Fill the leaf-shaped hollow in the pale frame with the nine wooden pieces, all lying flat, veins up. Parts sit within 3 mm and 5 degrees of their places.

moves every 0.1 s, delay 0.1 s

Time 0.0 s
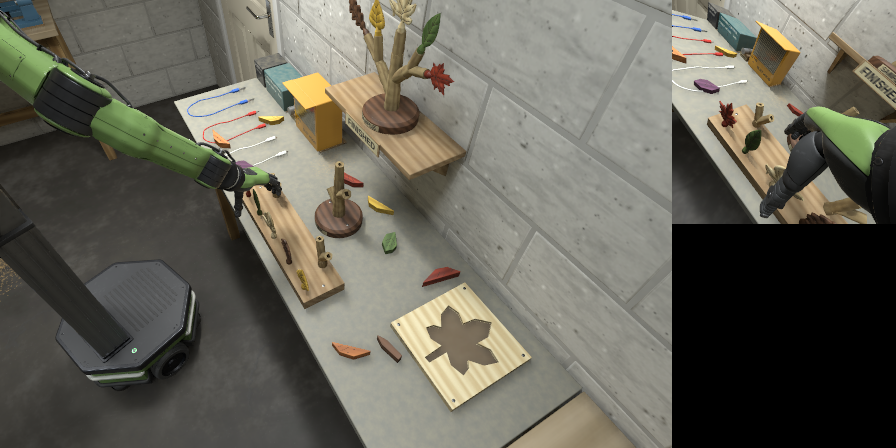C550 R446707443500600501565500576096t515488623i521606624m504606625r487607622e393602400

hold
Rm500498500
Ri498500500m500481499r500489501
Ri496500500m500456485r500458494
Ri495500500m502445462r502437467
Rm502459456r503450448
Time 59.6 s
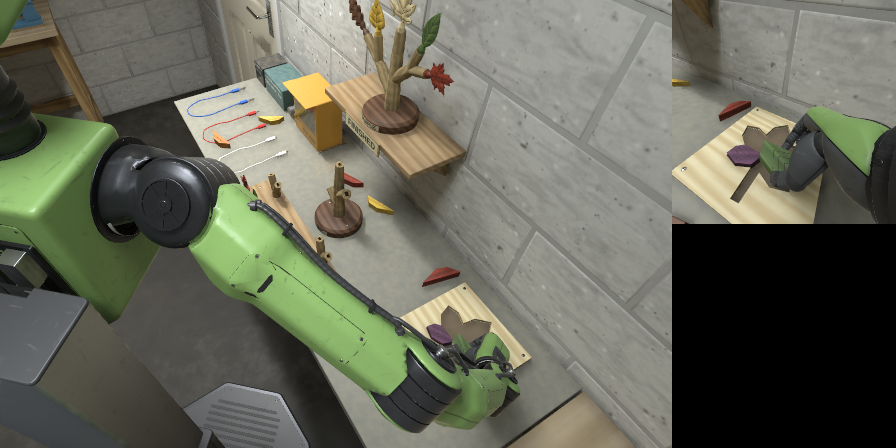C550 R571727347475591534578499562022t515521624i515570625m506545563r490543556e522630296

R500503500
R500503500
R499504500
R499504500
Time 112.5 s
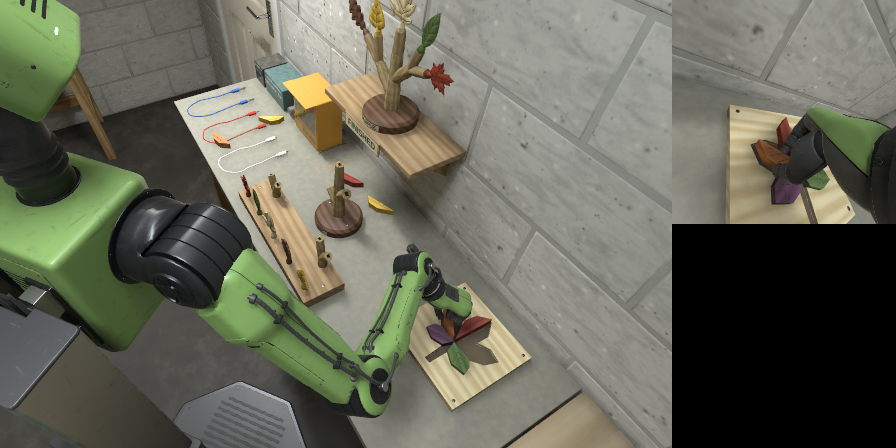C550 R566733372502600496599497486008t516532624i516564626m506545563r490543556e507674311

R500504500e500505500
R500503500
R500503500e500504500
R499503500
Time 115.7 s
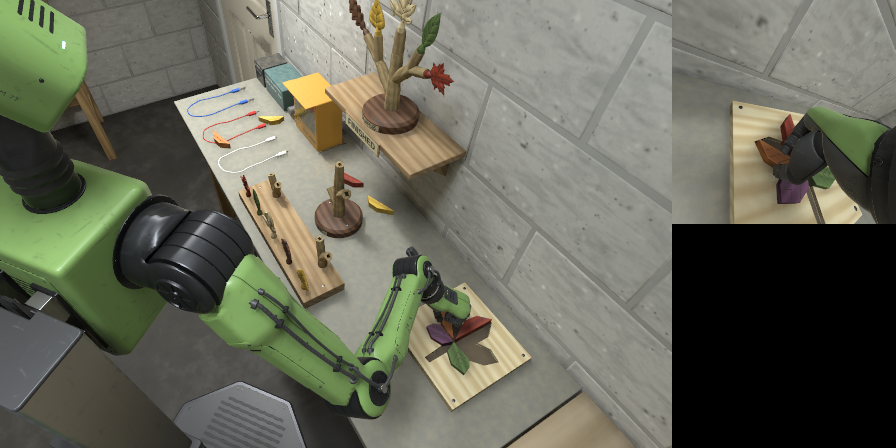C550 R566736372502600496599497486008t515531625i515564625m506545563r490543556e507677311

Rt500498500i500502500
Rt500497500i500503500
Rt500496500i500504500
Rt500495500i500503500m500500501r500500501
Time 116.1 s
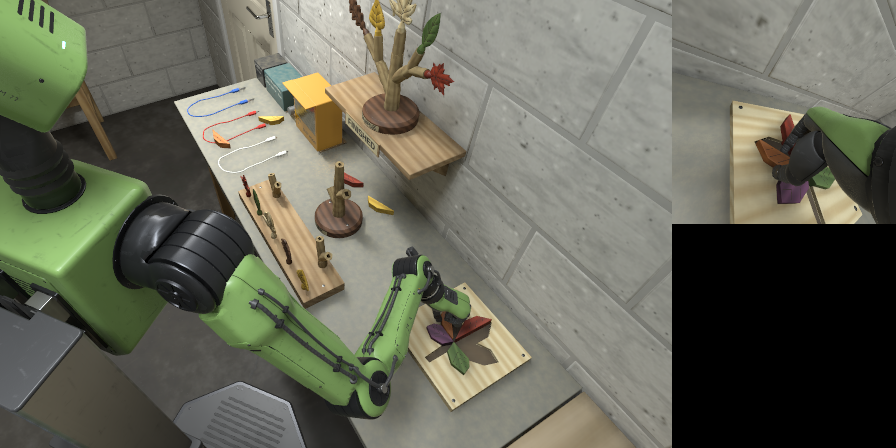C550 R566736372502600496599497486012t515529625i515566625m506545563r490543556e507677311

Ri500501500m500499505r500499505
Rm500500506r500497506
Rm500500506r500498507
Rm500499506r500499505
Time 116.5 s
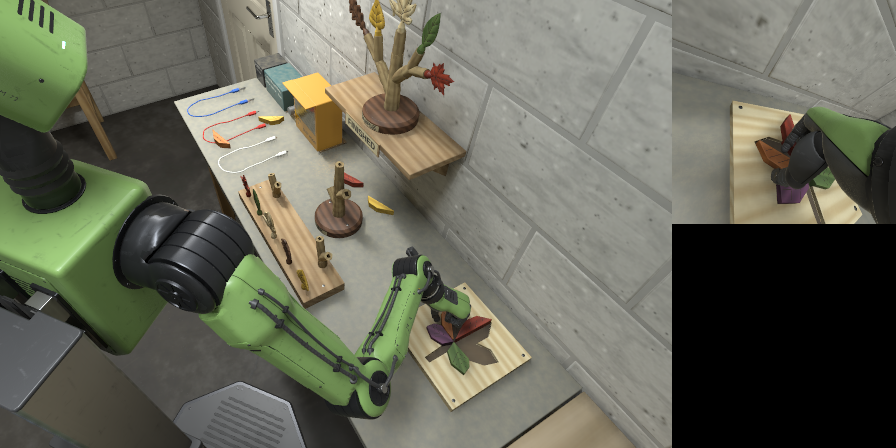C550 R566736372502600496599497486018t515525625i515569625m506544567r490541560e507677311

Rr500500504
Rm500499503
Rm500500502
R500496500
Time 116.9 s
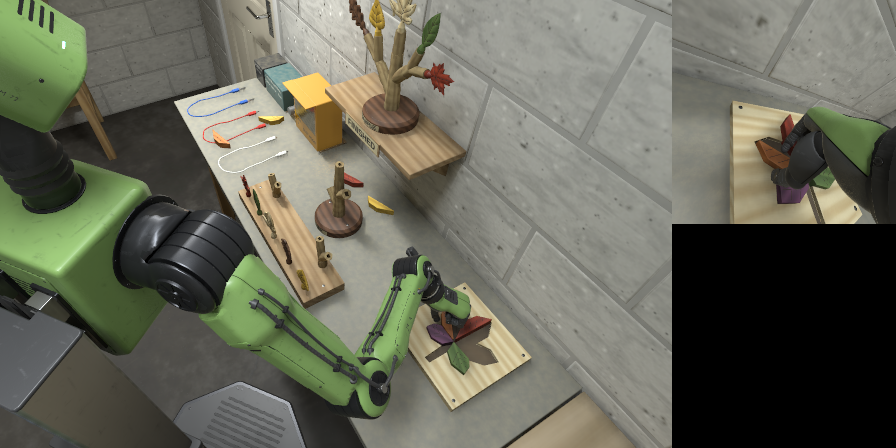C550 R566736372502600496599497486017t515524625i515569625m506543573r490540566e507677311

R500488500e501491500
R500479500e501482500
R500473500e501476500
R500473500e501476500
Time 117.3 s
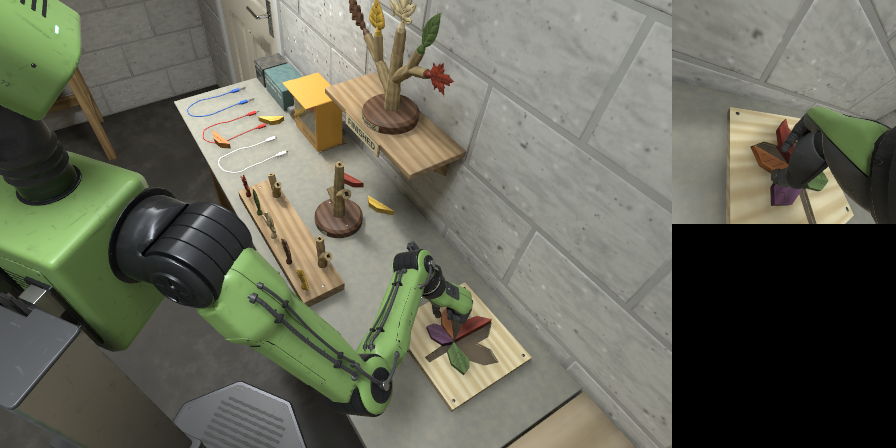C550 R567730372503600496599497486017t515524625i515569625m506543574r490540566e508674311

R500475499e500477500
R500479499e499478501
R500486499500500501500e498481501
R500494500
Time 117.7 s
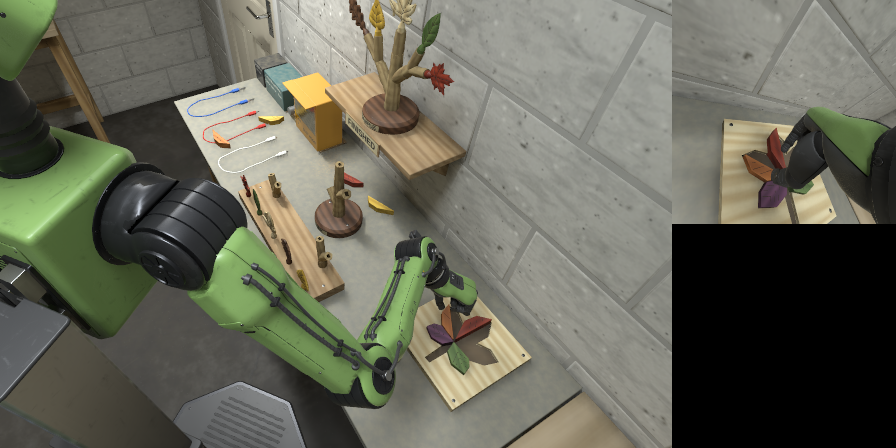C550 R566721372503600496599497486017t515524625i515569625m506543574r490540566e508663311

hold
hold
hold
hold
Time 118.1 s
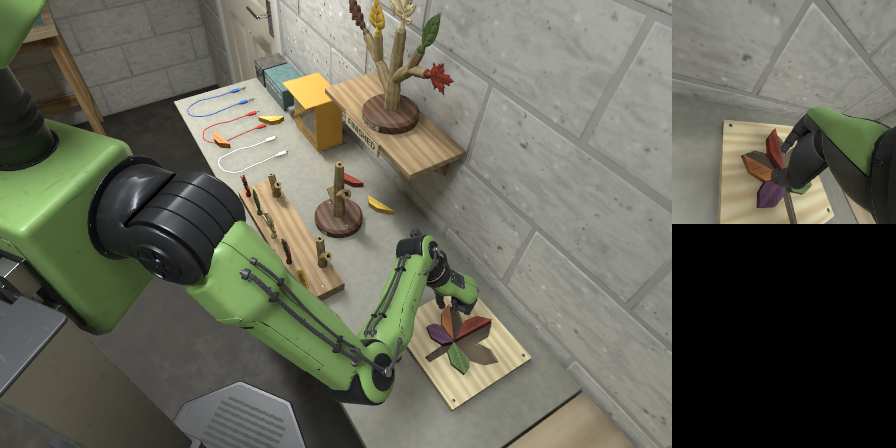C550 R567720372502600496599497486017t515524625i515569625m506543574r490540566e507661311

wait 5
R497501499501498499500i500501500
R495502498502496499500
R493504496502493498500
R491505494503491498500
